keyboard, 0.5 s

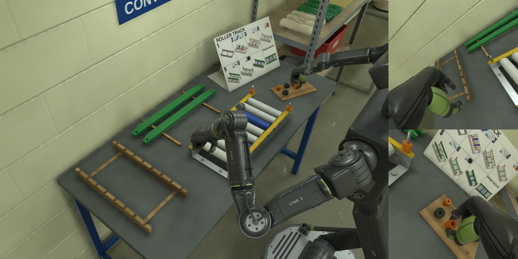R 542 1081 1448, 0 100 0, -67 0 74, 7, tips 16 30 124, 17 60 125, 6 44 63, -10 41 57, -21 41 52. L 37 883 808, 0 100 0, 87 0 -49, 17, tips 15 -24 125, 15 -69 126, 6 -43 74, -10 -40 66, -21 -39 60. Base. Camera 1156, 0 70 72, 100 0 0

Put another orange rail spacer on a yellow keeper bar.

R> a93 r25 s89 q8 x7 middle 0 1 -1 ring 0 1 -1 little 0 1 -1 L> x1
